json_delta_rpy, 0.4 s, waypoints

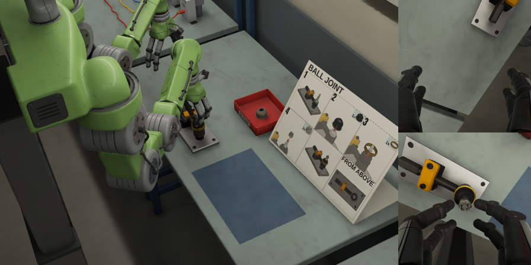R 409 197 116, 0 0 -100, 49 -87 0, 29, tips 18 -23 146, 18 22 146, -18 22 146, -18 -22 146. L 442 480 181, 0 0 -100, -91 -42 0, 126, tips 18 74 146, 18 -74 146, -18 -74 147, -18 74 147. Base. Camera -70 -1061 1260, 27 69 -67, 90 -43 -8

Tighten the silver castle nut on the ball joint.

{"right": {"position": {"x": 7.3, "y": -7.9, "z": 0.0}, "rotation": {"roll": -0.1, "pitch": 0.1, "yaw": 31.7}, "thumb": {"thumb_x": 0.0, "thumb_y": 0.0, "thumb_z": -0.2}, "index": {"index_x": 0.0, "index_y": 0.6, "index_z": -0.1}, "middle": {"middle_x": 0.0, "middle_y": -0.5, "middle_z": -0.3}, "ring": {"ring_x": 0.0, "ring_y": 0.4, "ring_z": -0.3}}, "left": {"position": {"x": -0.5, "y": 0.2, "z": 0.2}, "rotation": {"roll": 0.0, "pitch": 0.2, "yaw": 0.5}, "thumb": {"thumb_x": 0.0, "thumb_y": -0.1, "thumb_z": 0.0}, "index": {"index_x": 0.0, "index_y": 0.4, "index_z": 0.1}, "middle": {"middle_x": 0.0, "middle_y": 0.7, "middle_z": 0.1}, "ring": {"ring_x": 0.0, "ring_y": -0.1, "ring_z": 0.1}}, "base": {"forward": 0.2, "left": 0.1, "turn_left": 0.0}}
